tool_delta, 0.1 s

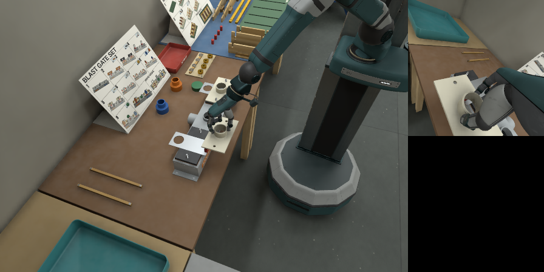R 23 828 702, 3 98 -19, -99 0 -16, 28, tips 16 17 124, 15 74 126, 7 45 63. Base. Camera 1801, -3 78 63, 100 4 0

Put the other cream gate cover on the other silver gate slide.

R495564503499497499485t500514498i501486498m500500500 B500500500
